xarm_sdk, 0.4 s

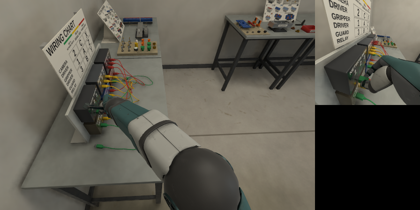R 39 739 166, -46 38 -81, 63 77 0, 1, tips 15 36 124, 16 59 125, 7 45 63. Base. Head 53 49. Camera -12 236 698, 40 52 -75, 79 -61 0
arm.set_servo_cartesian([39.5, 739.0, 165.7, 179.7, -36.3, 141.0])
arm.set_gripper_position(12)
arm.move_thumb(15.2, 35.7, 123.9)
arm.move_index(15.8, 59.3, 125.3)
arm.move_middle(6.5, 44.9, 62.5)
base.move(0.0, 0.0, 0.0)
head.move(52.6, 48.7)

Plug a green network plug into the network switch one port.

arm.set_servo_cartesian([38.2, 740.6, 165.9, 179.7, -36.3, 140.9])
arm.set_gripper_position(0)
arm.move_thumb(21.2, 70.8, 105.9)
arm.move_index(23.6, 23.2, 104.2)
arm.move_middle(6.5, 44.9, 62.4)
base.move(-0.2, 0.0, 0.0)
